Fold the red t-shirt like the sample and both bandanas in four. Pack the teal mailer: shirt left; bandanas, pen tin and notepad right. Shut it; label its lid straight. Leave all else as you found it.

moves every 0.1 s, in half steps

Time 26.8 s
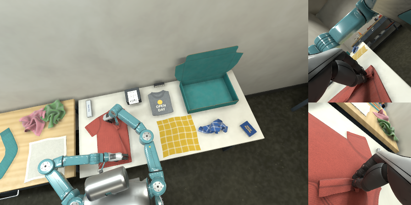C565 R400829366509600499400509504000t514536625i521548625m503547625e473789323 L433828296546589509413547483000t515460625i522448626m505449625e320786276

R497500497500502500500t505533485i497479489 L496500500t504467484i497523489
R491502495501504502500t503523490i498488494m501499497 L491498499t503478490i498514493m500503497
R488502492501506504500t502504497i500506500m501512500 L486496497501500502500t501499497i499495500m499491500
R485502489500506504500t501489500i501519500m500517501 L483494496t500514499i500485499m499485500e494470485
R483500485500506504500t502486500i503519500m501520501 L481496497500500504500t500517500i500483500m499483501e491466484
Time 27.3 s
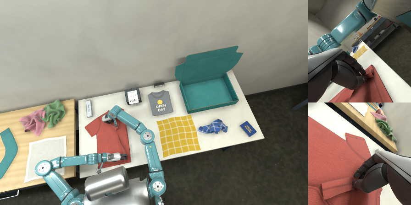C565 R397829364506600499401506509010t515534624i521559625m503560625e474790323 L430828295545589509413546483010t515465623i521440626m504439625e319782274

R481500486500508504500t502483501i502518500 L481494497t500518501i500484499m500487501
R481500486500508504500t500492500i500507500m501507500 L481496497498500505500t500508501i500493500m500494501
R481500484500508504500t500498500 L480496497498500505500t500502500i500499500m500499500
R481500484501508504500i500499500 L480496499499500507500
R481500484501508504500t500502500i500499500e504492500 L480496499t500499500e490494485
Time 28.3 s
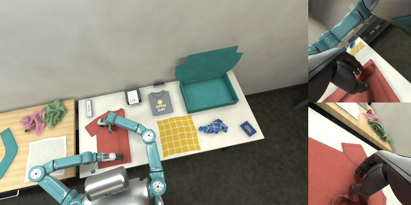C565 R388828356500600499403500524030t515524624i521570625m504570625e477789324 L420825295534594507408535482031t515476624i521431626m504431625e314777267

R494488490500506500500 L488488503498500512500
R494484490500506500500 L491486504498500512500
R496480491500506500500 L491482506498500512500
R497476493500504500500 L491480506498500512500
R497474493500504500500 L491478506498500512500
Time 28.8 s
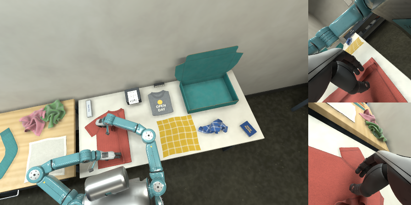C565 R387823354500600499404500529030t515524624i521570625m504570625e477786323 L417820296524597505405525482031t515476624i521431626m504431625e315773266

R497472493500506500500 L492480507497500510500
R498474494500506500500 L495478509497500510500
R500478496 L496482506499500509500
R501484497500502500500 L498486505500500506500
R500490500 L499494503499500503500
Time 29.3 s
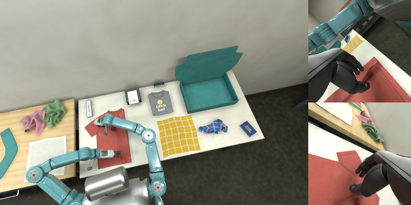C565 R387817352500600500405500532030t515524624i521570625m504570625e477782323 L416816297517598504403518481031t515476624i521431626m504431625e317769267

hold
L500500500
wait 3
R499502498
hold
R500502500
hold
hold
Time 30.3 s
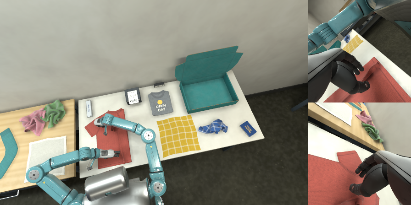C565 R387818352500600500405500532030t515524624i521570625m504570625e477782323 L416816297517598503403518481031t515476624i521431626m504431625e317769267

hold
R510500504 L489498500t500499500i500502500
R522500511500498500500t501507498i500496499m500498499 L478496500499498503500t501493499i500505499m500502500
R533502517500496500500t500501500i500498500m500498500 L468494502500496504500t500498500i500503500e484500476
R541502520500494500500t500505500i500497500 L460490503500496504500t500495499i500504499e481498469
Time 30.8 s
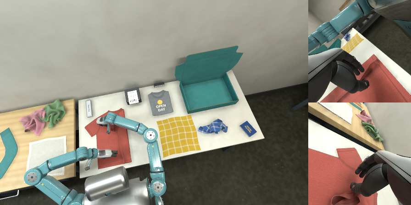C565 R392818355500600500405500530025t516528623i521567625m504568625e480783324 L410815298515599504403516479024t515472624i521434625m504432625e315770264

R546502523500492500500t501513497i500492498m500496499 L452490504498496505500t501489497i500508498m500504499
R546504523500492500500t500499500i500499500m500499500 L451492507498494505500t500498500i500501500m500501500
R543506521500494500500t500503500i500498500m500498500e532504504 L452492509499494507500t500503501i500497501
R542506520500494500500t499492502i500504501m500501501e529502503 L452492511499494507500
R540506518500494500500i500502501 L451492511499494507500
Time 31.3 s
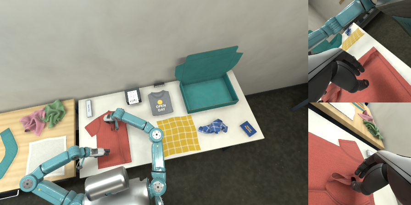C565 R404819361500600500403500524020t515530624i521565625m504566625e489785325 L397812300510599503404510474023t515472624i521434625m504434625e309772256

R537508517497494499500 L451494513499494507500
R537512517499494498500 L452496515499492507500
R536516515500494500500 L454496519497490508500
R536522514500494500500 L454494521497490508500
R531524513500494500500 L455496522497490508500e495498487
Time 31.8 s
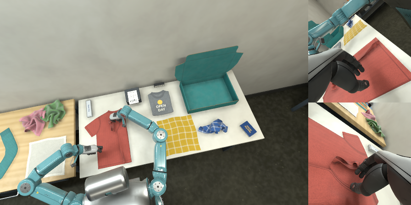C565 R414823365500600500402500519024t515527624i521566626m504567625e496788325 L384811304504600501406504466024t515472624i521434626m504434625e307774251

R522522511500494500500 L456498524499488507500e497494488
R513522506500494500500 L457498526499488507500
R502522499 L457498528498490505500
R491522493 L459500532499490503500
R483516490 L460500534500490500500
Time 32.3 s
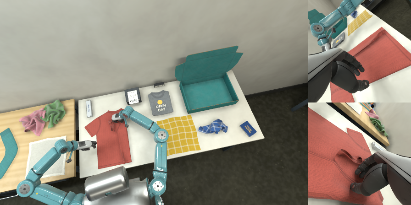C565 R415829365500600499401500515024t515527624i521566626m504567625e498792325 L373811312500600500410500457024t515472624i521434626m504434625e306774249

R480510489 L462500535502490499500
R475506486 L465502536500490500500
R472504483 L466502538501490502500
R467502483 L466502539501492502500
R465500482e478492500 L467504541500492500500e505496513
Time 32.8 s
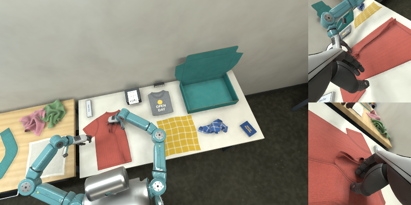C565 R407830361500600500401500515024t515527624i521566626m504567625e493793325 L363811322500600500414500450024t515472624i521434626m504434625e306775251

R464502480t500501500e478490500 L470506542500492500500
R466500479 L472504542501490502500
R467502481m499500500 L472506542501490502500
R465502482500502500500 L472508544502490499500
R464502480500504500500t501500500 L470508544502488499500
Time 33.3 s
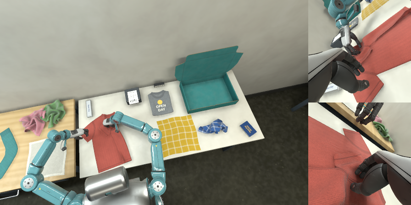C565 R398830356500600499401500516024t515527624i521566625m504566625e487791325 L355813333500600500418500442024t515472624i521434626m504434625e308775256

R464500480 L473510545500488500500
R466500479500502500500 L477512546500490500500
R468500480500504500500i500501499m501500500 L482512546501490502500e516498528
R473496481i500501500 L486514545501490502500e517494526
R477490481500504500500 L493514546503490501500
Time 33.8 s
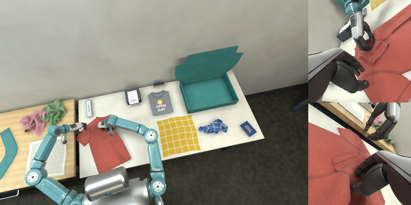C565 R390829351500600499402500519024t515527624i521566625m504566625e481790325 L350816345500600500424500435024t515472624i521434626m504434625e312775263

R482480481500504500500 L498518544502492499500
R487470484500504500500 L501520540500494500500
R492468486 L505518533500494500500
R494474490501502502500 L505514524
L503508512
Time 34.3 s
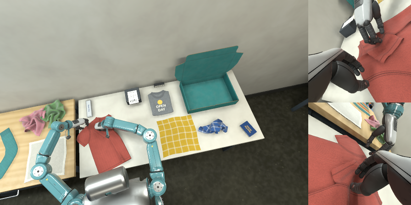C565 R387823347500600500402500522024t516527624i521567625m504566625e479786324 L351821354500600500427500431024t515472624i521434626m504434625e316777270

R499496498
hold
L500500500
hold
hold
hold
L498500501
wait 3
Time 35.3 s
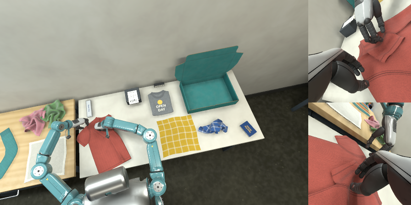C565 R387823347500600500402500522024t516527624i521567625m504566625e479786324 L351821354500600500428500431024t515472624i521434626m504434625e317777270

R503500518500506500500e497492499 L504500505500494500500
R507500538500514500500 L511502511500490500500
R510500556500522500500 L518502519500484500500
R512504568500526500500 L523506525500480500500
R514504572500530500500 L524510527500478500500
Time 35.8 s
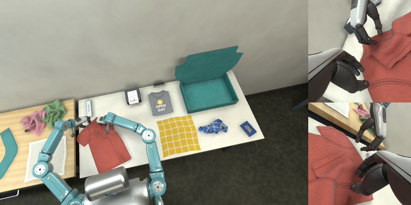C565 R389823360500600499408500538024t516527624i521567625m504566625e477785323 L355822359500600500437500422024t515472624i521434626m504434625e319776272

R514506568500532500500 L524512527501476502500
R513510559503530501500 L525518524502476499500
R513516549503526503500 L523526521504478499500e513490510
R511526537503520503500 L518532517506484498500
R507530523503514503500 L513528512506488498500
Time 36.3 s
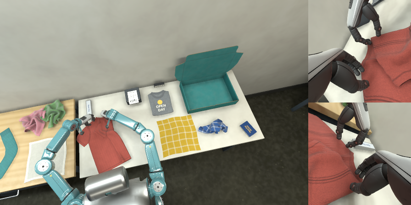C565 R392827373498600501419498559024t516527624i521567625m504566625e475786323 L360828364501600502453503412024t515472624i521434626m504434625e322774276

R504520509e507504501 L507520506
Re506498500
R500500500
hold
hold
hold
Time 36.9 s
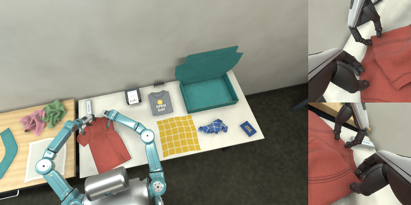C565 R393829374498600501420497560024t516527624i521567625m504566625e476787323 L361830365502600503454503411024t515472624i521434626m504434625e322775276

hold
R500502500
L500502500
hold
R500502500t499500500 L500502500
R500504500 L500502500
hold
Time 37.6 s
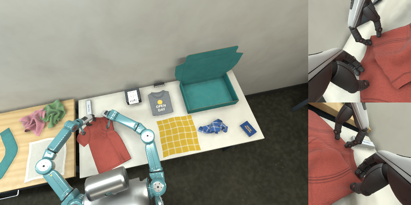C565 R392830374498600501420497560024t515527624i521567625m504566625e476787323 L361830365502600503454503411024t515472624i521434626m504434625e322775276

R501504502 L500502500
hold
R500502500
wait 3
R507502501 L504502500
R514502503501502502500 L510502503500502500500
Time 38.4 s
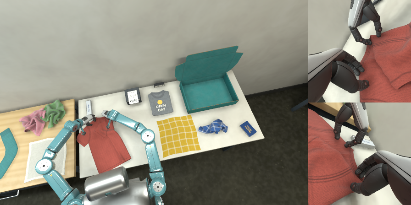C565 R393830374498600502420497560024t515528624i521567625m504566625e477788324 L361830365502600503454503411024t515472624i521434626m504434625e322775276

R522502506 L519502505500506500500
R529504508500504500500t500499501 L525500507500508500500
R532504509t500498501 L526500511500508500500
R532504511500504500500 L526502511500508500500
R532504511 L525502514500508500500
